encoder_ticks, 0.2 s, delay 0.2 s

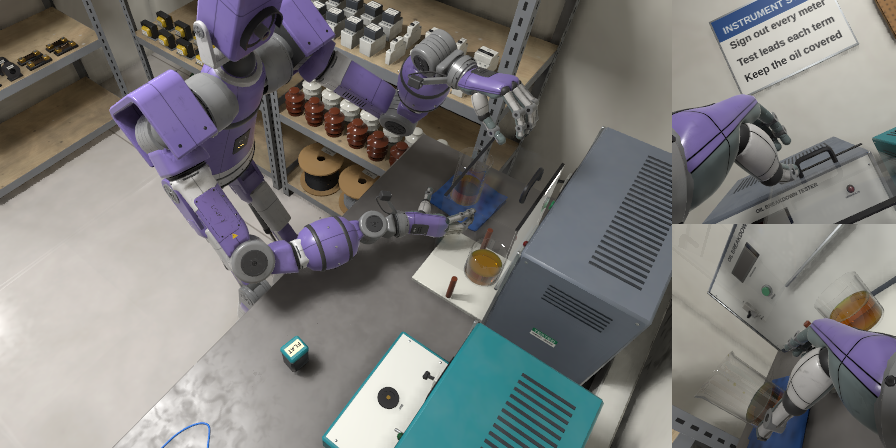R joints 65 9 -70 81 -27 -12 152, 519 231 911, 0 99 -14, 100 0 0, 96, tips 15 -13 123, 21 106 124, 4 106 125, -12 107 122. L joints 77 24 -10 119 24 -77 26, 614 165 1236, 71 -23 -67, -69 0 -73, 29, tips 15 -25 125, 22 -69 125, 4 -69 125, -12 -69 121. Torso joints 428. Camera 781 -561 1845, -38 48 -79, 79 62 0
2787,2147,1246,2965,1736,1914,3783,96,15,-13,123,21,106,124,4,106,125,-12,107,122,2924,2316,1932,3398,2317,1171,2339,29,15,-25,125,22,-69,125,4,-69,125,-12,-69,121,428

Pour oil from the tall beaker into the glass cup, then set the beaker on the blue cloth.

done
